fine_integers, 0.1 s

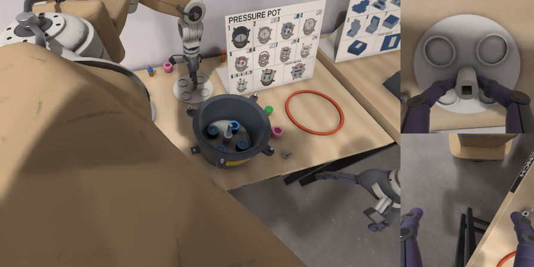R 398 -93 128, 0 0 -100, 0 100 0, 126, tips 0 -74 146, 0 74 147. L 363 548 36, 0 0 -100, 36 93 0, 25, tips 0 21 146, 0 -21 146. Base. Head 55 60. Camera 59 58 588, 28 41 -87, 82 -57 0
39844,-9323,12779,-1,-31396,29,12610,0,-7439,14612,0,7364,14674,36324,54770,3634,5779,30849,-12,2512,0,2060,14612,0,-2112,14649,0,0,0,9592,10457

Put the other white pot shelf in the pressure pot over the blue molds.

39829,-9301,12792,0,-31408,14,12610,0,-7436,14613,0,7360,14675,36206,54703,5227,5778,30849,-17,1012,0,1290,14380,0,-964,14307,-2,6,-4,9589,10457
